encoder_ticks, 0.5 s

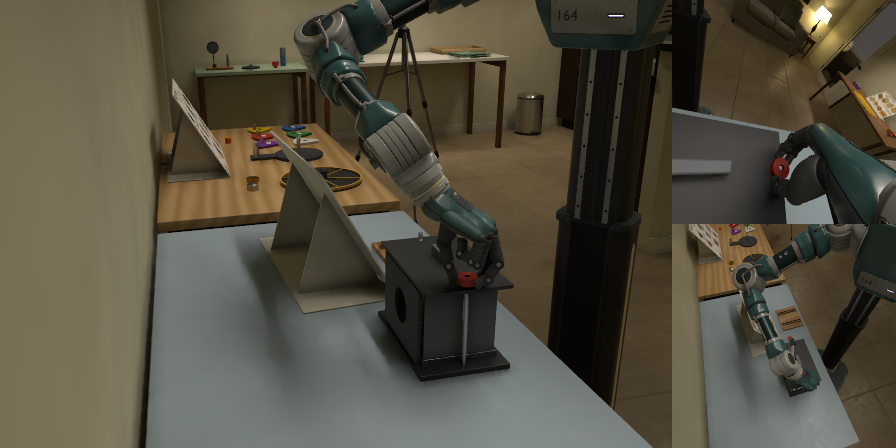R joints 58 41 -93 98 97 -52 -69, 387 -31 167, 0 -1 -100, -41 91 -1, 22, tips 16 29 124, 25 66 126, 6 65 126, -10 41 57, -22 41 52. Torso joints 902. Base. Camera 1208 411 575, -72 -61 -33, -64 77 -2
2707,2512,992,3162,3155,1451,1259,22,16,29,124,25,66,126,6,65,126,-10,41,57,-22,41,52,902,0,0,2048

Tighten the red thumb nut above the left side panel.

2464,2595,1185,3346,2545,1556,2108,6,16,46,119,23,56,123,5,56,123,-10,43,56,-22,42,51,902,0,0,2048
